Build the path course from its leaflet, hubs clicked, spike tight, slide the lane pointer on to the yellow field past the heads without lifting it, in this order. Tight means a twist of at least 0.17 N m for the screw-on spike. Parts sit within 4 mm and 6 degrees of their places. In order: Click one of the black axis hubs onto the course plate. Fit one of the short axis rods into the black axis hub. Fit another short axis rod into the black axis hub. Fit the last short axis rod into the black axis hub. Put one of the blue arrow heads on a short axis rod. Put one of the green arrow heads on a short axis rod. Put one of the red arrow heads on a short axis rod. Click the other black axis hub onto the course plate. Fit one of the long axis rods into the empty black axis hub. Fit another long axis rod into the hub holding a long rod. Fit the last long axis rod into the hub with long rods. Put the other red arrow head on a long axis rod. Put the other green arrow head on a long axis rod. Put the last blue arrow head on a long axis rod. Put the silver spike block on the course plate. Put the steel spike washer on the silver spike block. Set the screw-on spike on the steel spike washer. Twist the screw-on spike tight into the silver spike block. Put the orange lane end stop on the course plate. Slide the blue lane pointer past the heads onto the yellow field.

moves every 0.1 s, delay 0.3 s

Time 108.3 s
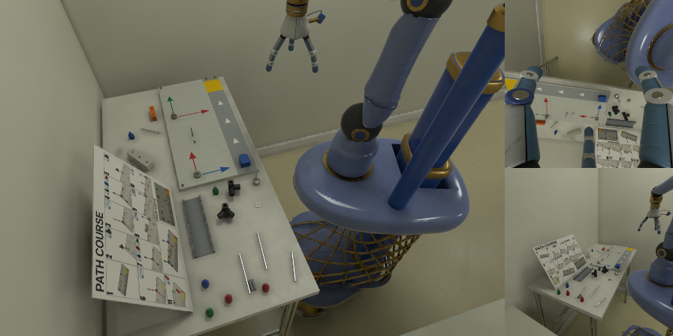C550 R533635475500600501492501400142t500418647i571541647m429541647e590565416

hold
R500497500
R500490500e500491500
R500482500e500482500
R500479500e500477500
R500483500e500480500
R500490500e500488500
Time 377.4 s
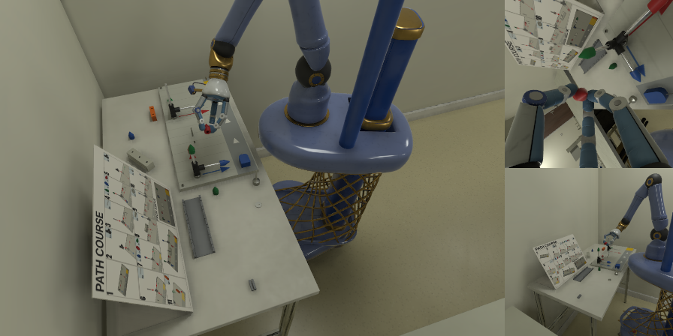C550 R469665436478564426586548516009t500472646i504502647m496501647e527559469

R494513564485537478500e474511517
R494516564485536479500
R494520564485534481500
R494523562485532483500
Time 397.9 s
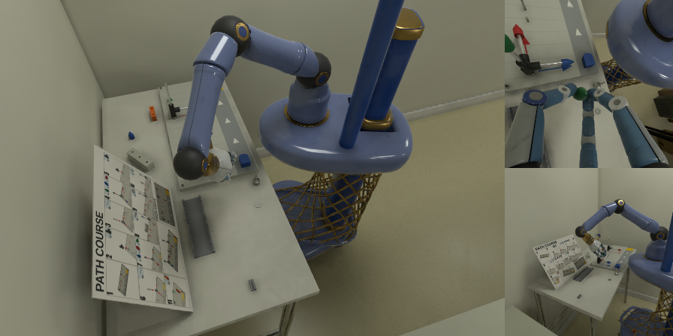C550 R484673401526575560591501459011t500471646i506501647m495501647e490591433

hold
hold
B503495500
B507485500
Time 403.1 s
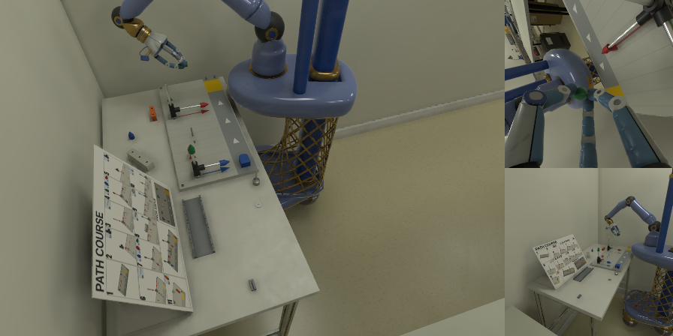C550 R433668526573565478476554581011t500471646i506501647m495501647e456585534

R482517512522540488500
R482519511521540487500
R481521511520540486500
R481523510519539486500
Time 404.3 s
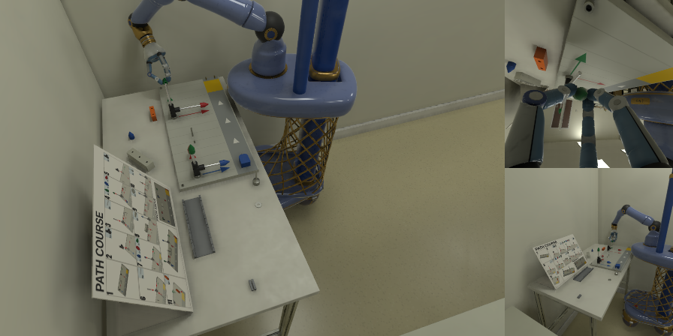C550 R414692536542567439591472532011t500471646i506501647m495501647e444603540

hold
R500500500
hold
hold
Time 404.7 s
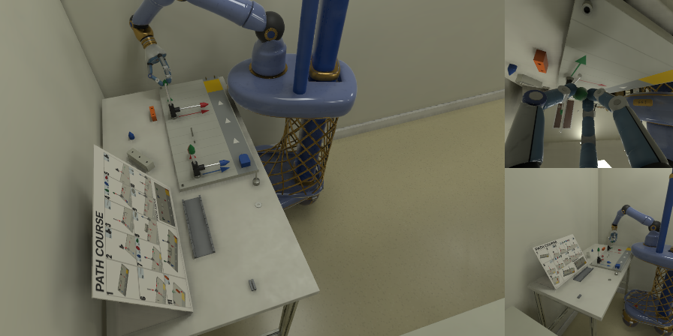C550 R414692536542567439591472531011t500471646i506501647m495501647e444603540

hold
R500501500501500500500
R500503500
R500505499
R500505499500499500500
R500505499
R500505500
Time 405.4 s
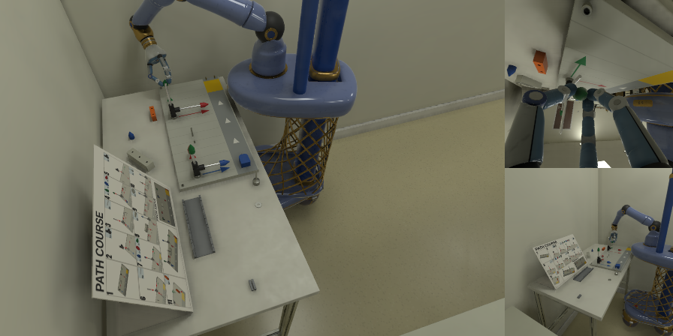C550 R414693536542568440591472531011t500471646i506501647m495501647e444603540

R500505500501500501500
R501504500501499501500
R501504499
R500505499
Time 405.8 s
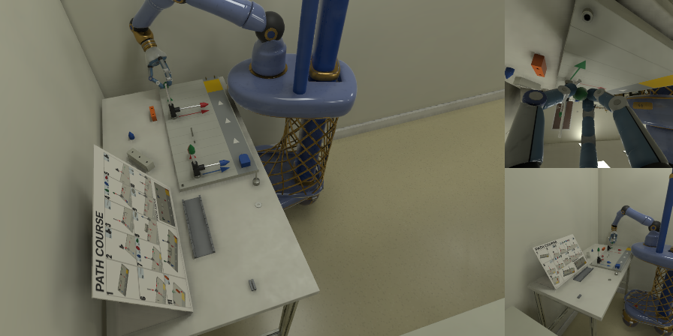C550 R414696535542568440590472532011t500471646i506501647m495501647e443604539

R500505500
R500505500501500500500
R500505500
R500505500
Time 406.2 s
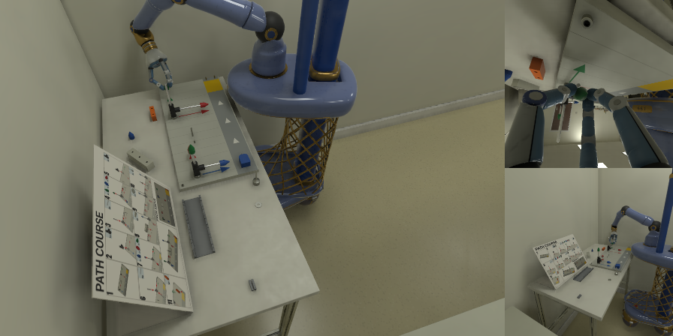C550 R414698535542569441590472533011t500471646i506501647m495501647e443605539

R500505500
R500505500
R501504499
hold
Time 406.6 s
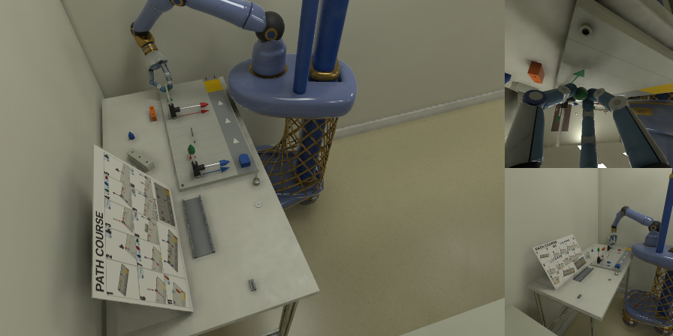C550 R414700535542569442590472533011t500471646i506501647m495501647e442607539

R501500498
R501499498
R501500497
R501500497
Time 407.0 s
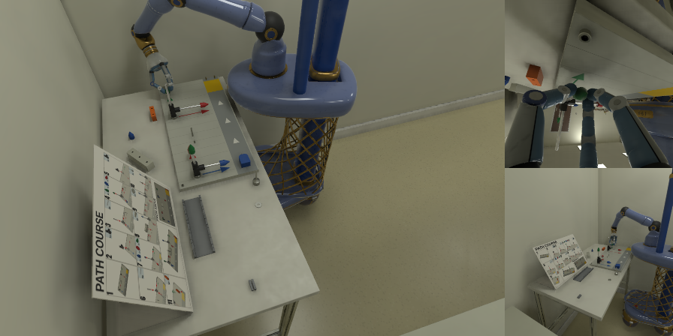C550 R414701535542569442590472533011t500471646i506501647m495501647e442607539

R501500498499500499500
R500500498497500499500
R500500499
hold
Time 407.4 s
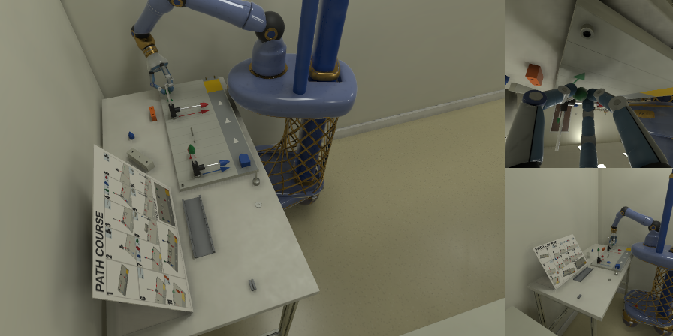C550 R415701534542569441590472533011t500471646i506501647m495501647e442607538

hold
R501500499499500500500
R501501498497500499500
R501501497495500498500
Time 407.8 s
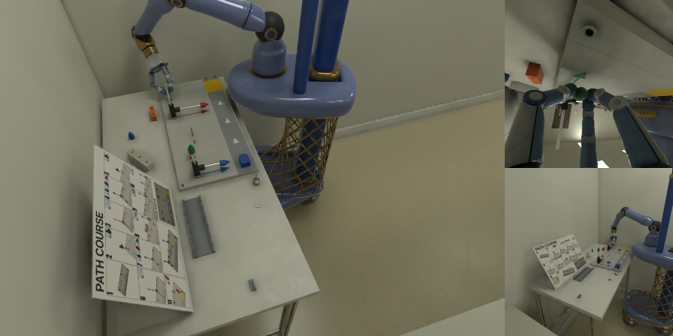C550 R415701533543567440590472533011t500471646i506501647m495501647e442608539

R501501497494500498500
R501500496496500499500
R501500496
R501500496499500500500
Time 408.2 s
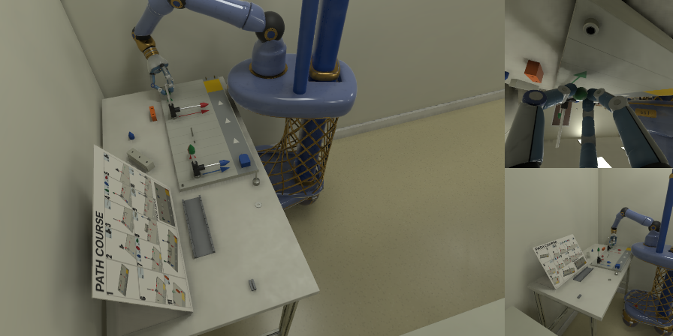C550 R415702532544564437590472535011t500471646i506501647m495501647e441610541

hold
R501500498
R501500498
R501500498
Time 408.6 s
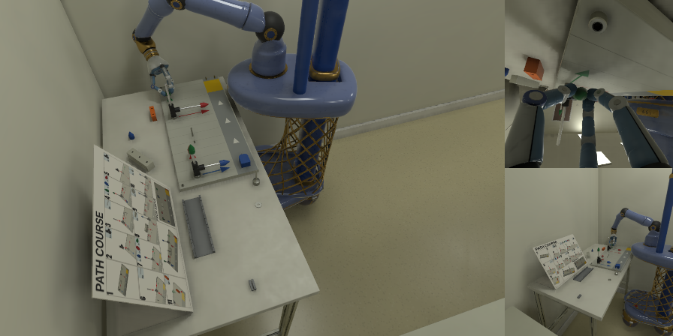C550 R415702531545561435589473536011t500471646i506501647m495501647e441610541

hold
hold
Rt500506498i490496495m509495495
Rt500499500i499500500m501500500
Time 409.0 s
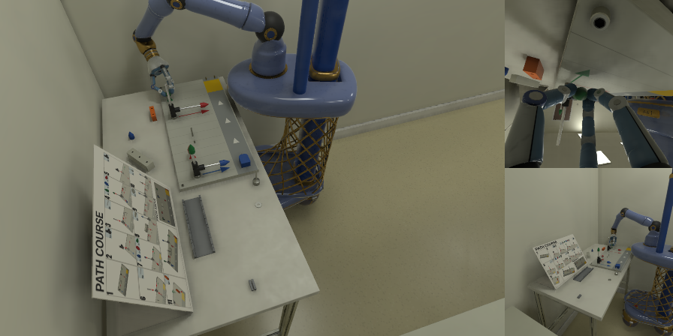C550 R416702530544561435590473535011t500471646i506501647m495501647e441610541

Ri501500500m499500500
Rt500499500i501501499m499501499
Rt500498500i501501499m498501499
Rt500497500i502501499
Rt500491500i510507499m490506500
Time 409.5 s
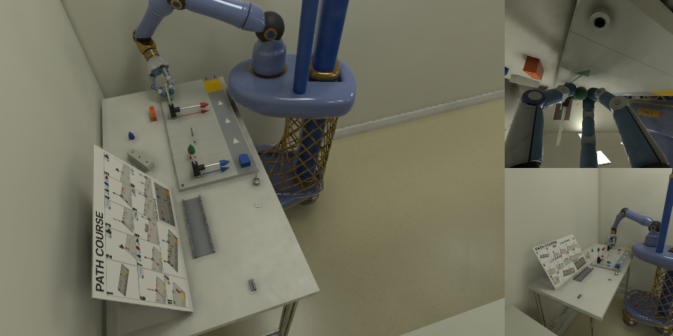C550 R416702530544561435589473536014t500469647i508501648m494502648e441610541

Rt500489500i517512499m482511500
Rt500493500i517512500m482511500
Rt500499500
Rt500502500i505504500m494504500
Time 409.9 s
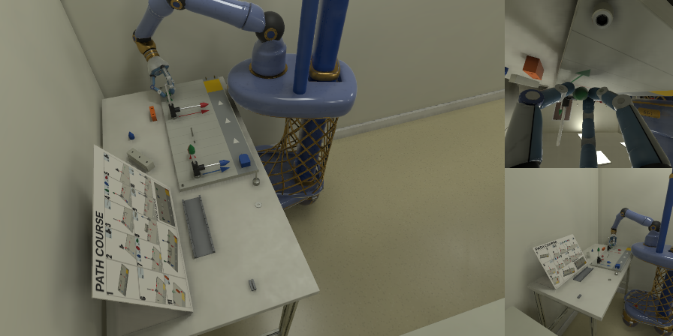C550 R416702530545561435589473536026t500463647i513505647m489505647e441610541

Rt500504500
Rt500504500
Rt500505500
Rt500505500
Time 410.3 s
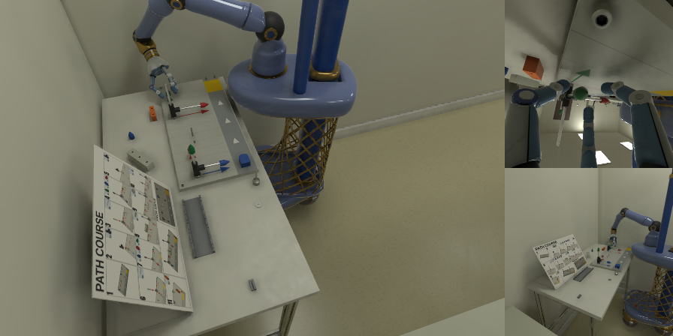C550 R416702530545561435589473536051t500460647i527515647m474515647e441610541

Rt500505500
Rt500504500
hold
hold
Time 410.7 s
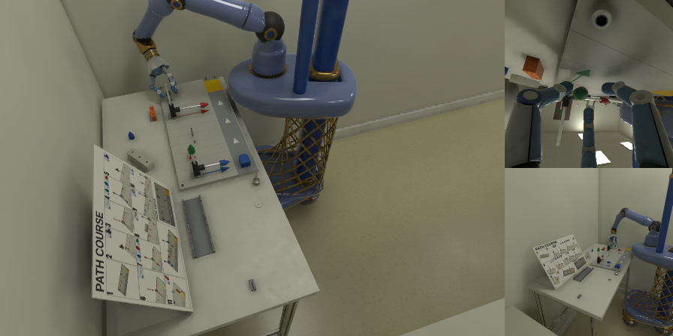C550 R416702530545561435589473536048t500466647i527515647m473515647e441610541

hold
R499498500
R497495500
R492484499501498501500
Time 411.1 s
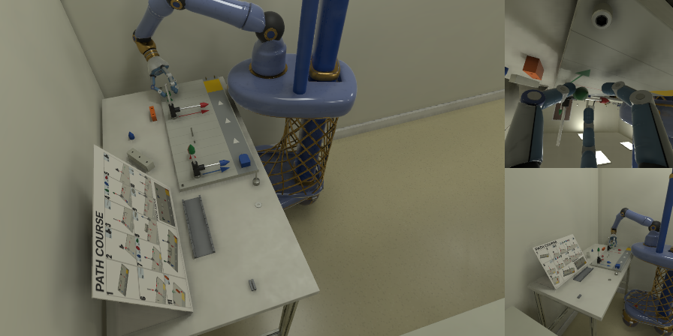C550 R416702530545561435589473536046t500469647i527515647m473515647e441610541

R486470498503495502500
R481467485506489504500
R478477465509482507500
R477487450511477511500
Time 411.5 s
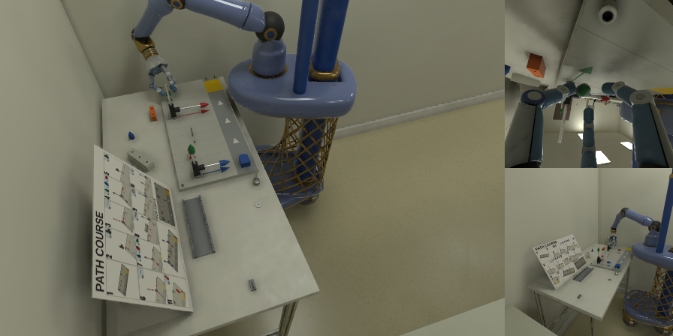C550 R413697530545562436589473537046t500469647i527515647m473515647e442607540

R478494447512476514500
R479497450511475516500
R480498452510475518500
R480499453508476520500
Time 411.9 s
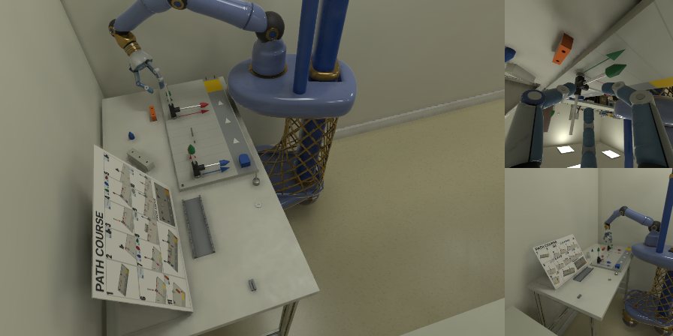C550 R404689516551576459579477556046t500469647i527515647m473515647e444606525

R481499453506476521500
R480501452505476522500
R479503450503476524500
R482513457501478523500
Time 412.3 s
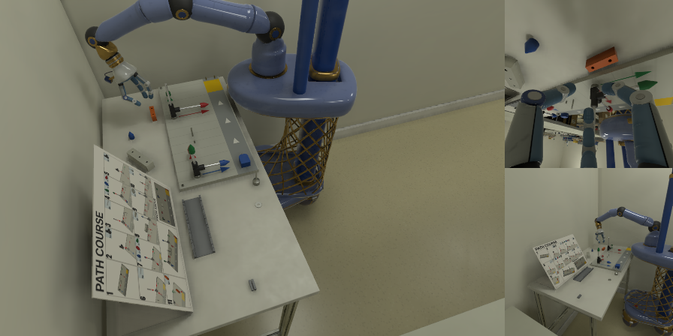C550 R395689496538591487560486579046t500469647i527515647m473515647e449607509

R488527470500482520500
R493531485499487514500
R497524495499494508500
R499513501
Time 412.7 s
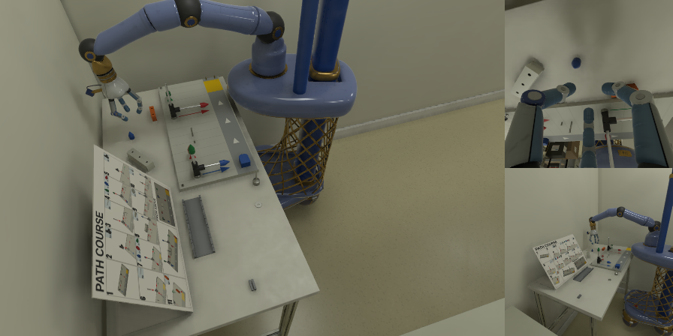C550 R386692478510599500534497594046t500469647i527515647m473515647e455606497

R500506501500500502500
hold
hold
hold
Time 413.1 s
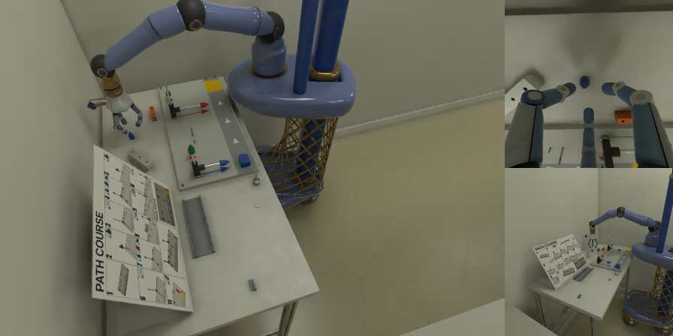C550 R384701475500600500526500597046t500469647i527515647m473515647e456607495

hold
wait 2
R500506498t500505500i495497500m505497500
R500513496500500499500
R499515495t500505500
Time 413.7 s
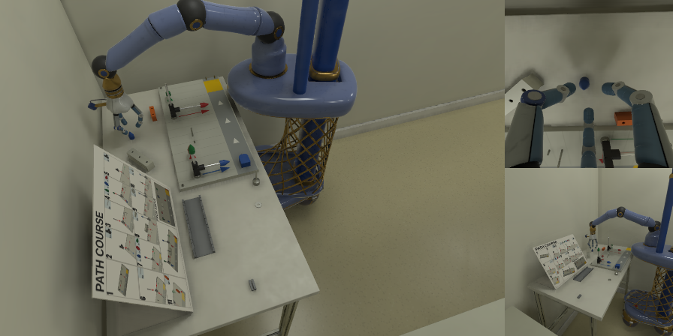C550 R384701475500600500526500597046t500469647i527515647m473515647e457606495

R499514495t500504499i495497498m506497498
R500512497t500501500i499500500m501500500
R500511499
R500509500e500506497
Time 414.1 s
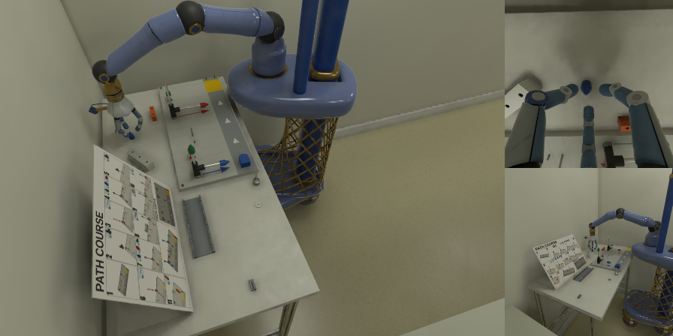C550 R384706474501600500526500597035t500474647i522513647m478512647e455611494

R500507500i501500500e500505497
Re501502498
hold
hold
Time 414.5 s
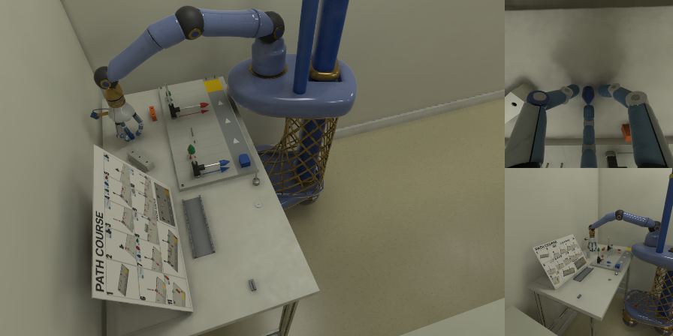C550 R384711473501600500526500597034t500475647i521513647m479512647e454614493

R500500500
Rt500503500i498499500m503498500
Rt500505500i496498500m505497500
Rt500505500
Rt500505500i496498500m505497500
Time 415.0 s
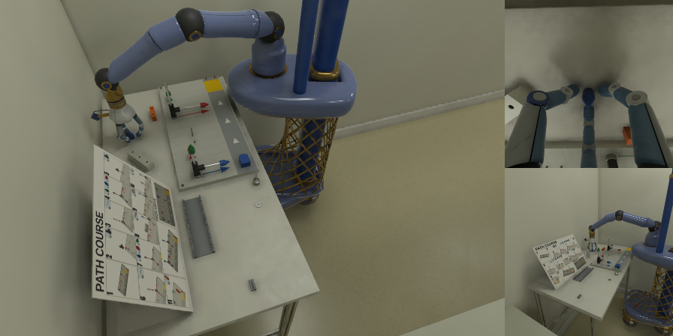C550 R384711473500600500526500597033t500475647i521512646m479512647e454614493

Rt500505500i496498500m505497500
Rt500505500i496498500m505497500
Rt500505500i496498500m505497500
Rt500501500i498499500m501499499
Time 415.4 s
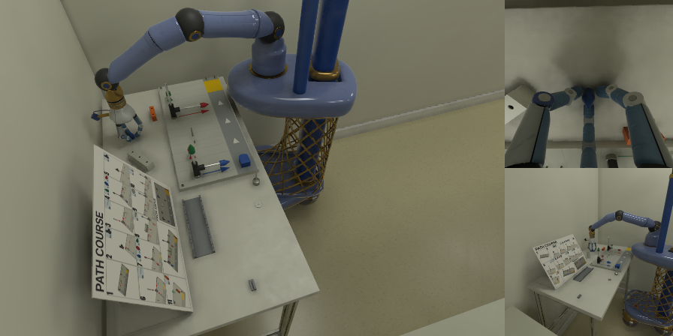C550 R384711473500600500526500597021t500482647i517510646m485509647e454614493

Rt500505498i494496497m507496496
Rt500509495i488493493m513493492
Rt500513493i484490490m517490490
Rm516491490
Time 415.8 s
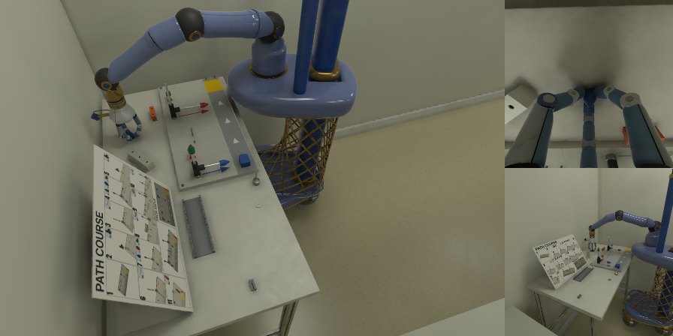C550 R384711473500600500526500597016t500484647i515509647m487507647e454614493

Rm516492491
hold
hold
R500495500
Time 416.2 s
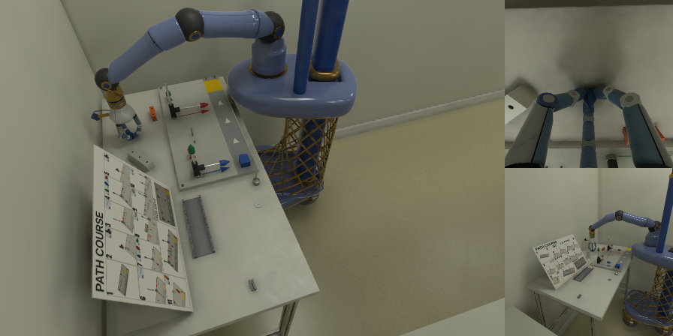C550 R384711473500600500526500597014t500486646i514508646m488506646e454614493

R500489502
R502476509
R504464519
R509458532
R514457542500499500500
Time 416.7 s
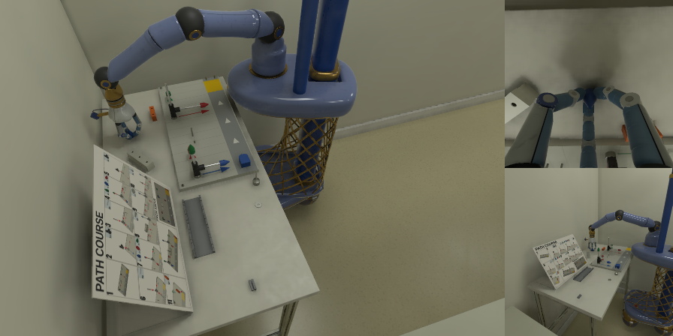C550 R384708474500600500526500597014t500486646i514508646m488506646e456610493

R522456541500497500500
R529454535500495499500
R535453528501492499500
R539453523501490499500m516494491
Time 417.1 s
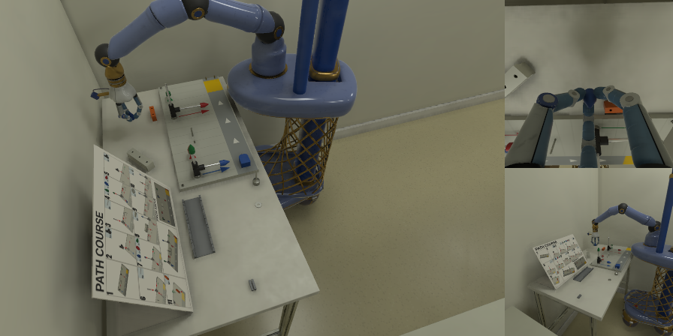C550 R388691487499600499525501597013t500486646i514508646m488506646e463591500

R543454515501489499500
R546456507501489499500
R546465499501489499500
R542477493501491498500
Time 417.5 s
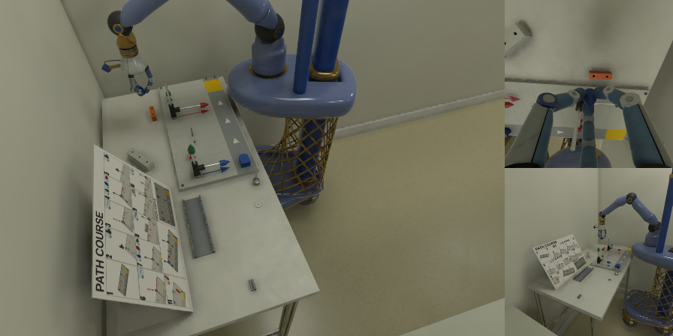C550 R403672498499600499513501599013t500486646i514508646m488506646e480572509

R526493494501495498500
R510505497
R501507499500499499500
R499504500500499499500
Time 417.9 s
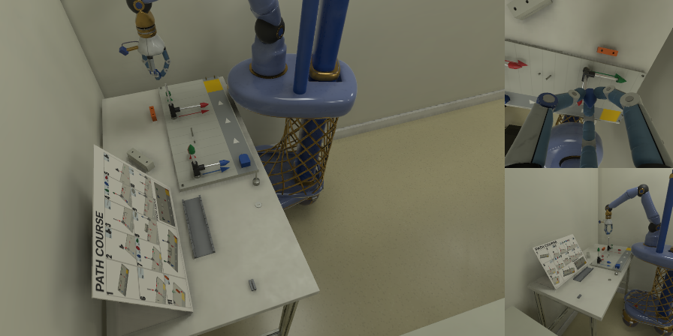C550 R421659497499600499499501600013t500486646i515508646m489507646e494563516

R500501500
hold
hold
hold
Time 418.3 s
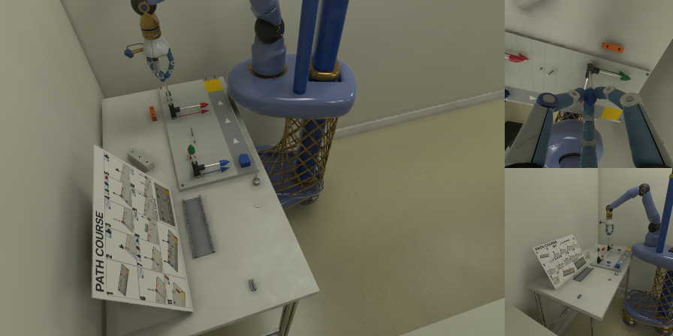C550 R422662497500600500498500600013t500486646i515508646m489507646e493564515

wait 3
R501501501500500501500
R501503502499500502500
R502504503498500503500
R502505503
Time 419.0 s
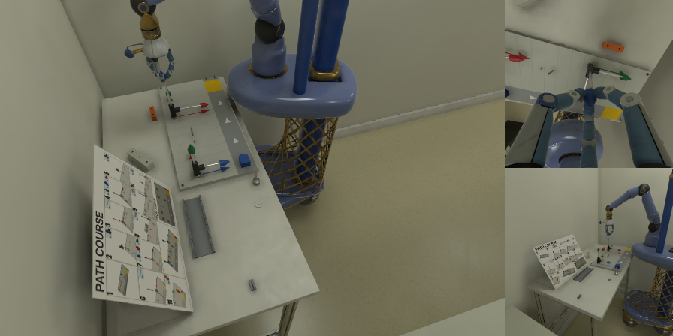C550 R422662497500600500498500600013t500486646i515508646m489507646e493564515

R501505501
R500505500
R500505500
R500505500
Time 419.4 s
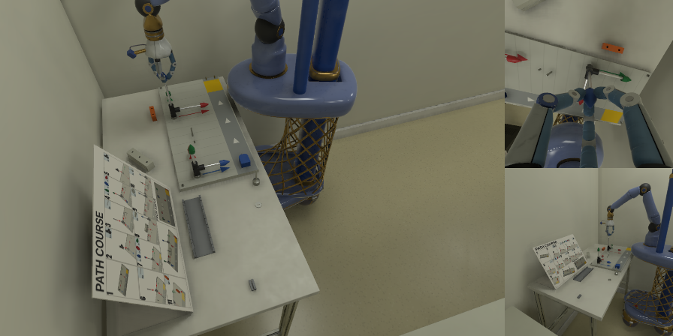C550 R423664497497600498498502600013t500486646i515508646m489507646e494563517

R500506500i484490490m516495492
R500506500
R500505500
R500505500
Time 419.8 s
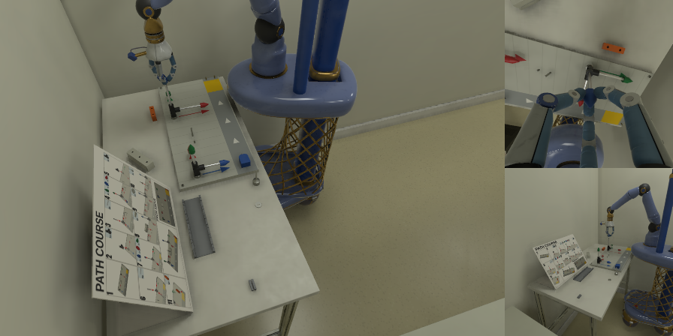C550 R423666497497600498498502600013t500486646i515508646m489507646e493563516

R500506500
R500506500
R500505500
R500505500
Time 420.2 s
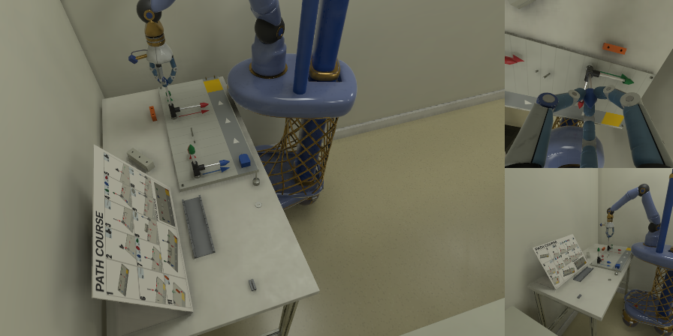C550 R423669497497600498498502600014t500486646i515508646m489507646e492564515

R500504501
hold
R500501500
hold
